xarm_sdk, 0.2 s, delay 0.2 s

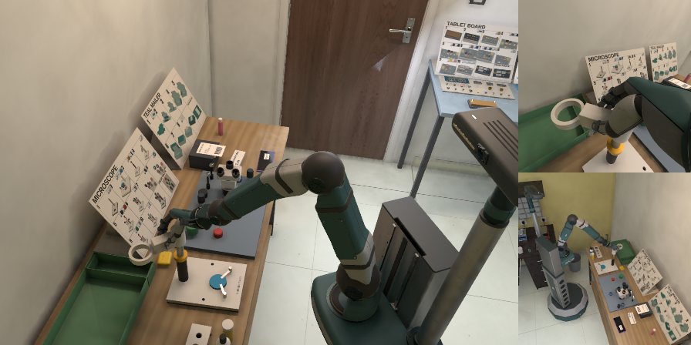R 508 -360 255, 60 9 -79, 15 -99 0, 26, tips 14 26 124, 24 67 125, 6 67 125. Base. Camera 571 571 1321, -27 -70 -66, -94 33 4
arm.set_servo_cartesian([508.4, -359.8, 254.8, -180.0, -37.4, 8.8])
arm.set_gripper_position(230)
arm.move_thumb(13.8, 26.0, 124.0)
arm.move_index(23.6, 66.6, 125.3)
arm.move_middle(5.9, 67.3, 124.9)
base.move(0.0, 0.0, 0.0)

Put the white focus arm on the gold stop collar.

arm.set_servo_cartesian([508.0, -360.5, 247.9, -179.9, -37.5, 8.9])
arm.set_gripper_position(99)
arm.move_thumb(17.8, 54.0, 114.1)
arm.move_index(21.4, 51.1, 120.6)
arm.move_middle(5.5, 54.5, 119.9)
